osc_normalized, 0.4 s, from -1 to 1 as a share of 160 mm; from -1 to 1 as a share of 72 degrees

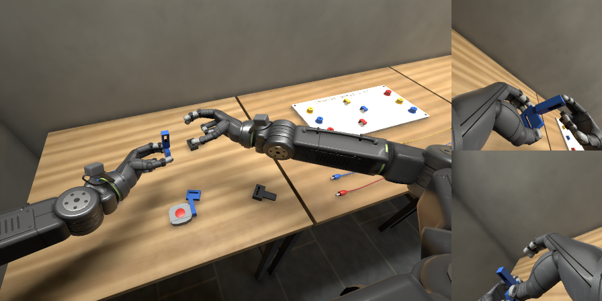R 509 -58 1003, -2 99 -13, 100 3 7, 58, tips 13 4 104, 19 75 106, 6 75 105, -9 34 55, -18 33 50. L 500 14 954, 12 -99 -8, -97 -14 22, 33, tips 13 -13 104, 20 -59 105, 5 -57 105, -8 -35 47, -18 -35 43. Base. Camera 129 -23 1346, 64 -19 -74, -29 -96 0

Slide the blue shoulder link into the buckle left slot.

[-0.031, -0.100, -0.035, -0.069, -0.028, 0.070, -0.45, 0.000, 0.000, 0.000, 0.000, 0.000, 0.000, 0.000, 0.000, 0.000, 0.000, 0.000, 0.000, 0.000, 0.000, 0.000, -0.006, 0.026, -0.014, 0.048, -0.041, -0.050, 0.56, 0.000, 0.000, 0.000, 0.000, 0.000, 0.000, 0.000, 0.000, 0.000, 0.000, 0.000, 0.000, 0.000, 0.000, 0.000, 0.000, 0.000, 0.000]
